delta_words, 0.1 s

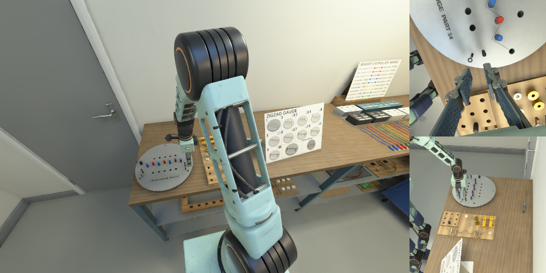R -86 610 453, 0 100 0, -19 0 98, 26. Base. Camera 694, 0 69 72, 100 0 0

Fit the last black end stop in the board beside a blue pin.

R right 52 near 5 tipaway 0 B500500500
